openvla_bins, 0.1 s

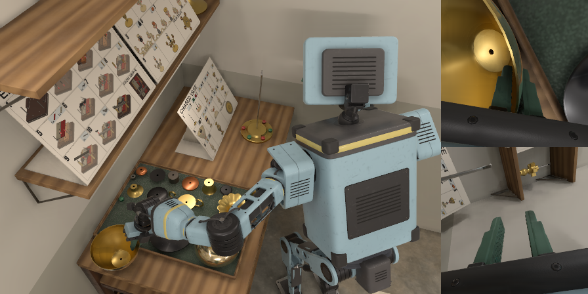R 365 -296 1525, -87 -49 0, 30 -54 -79, 29. L -314 364 1324, -35 76 55, 82 -4 57, 8. Base. Camera 1274, -1 -67 -74

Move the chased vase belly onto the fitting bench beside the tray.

128 128 128 128 128 128 67 128 129 129 128 128 128 0 128 128 128
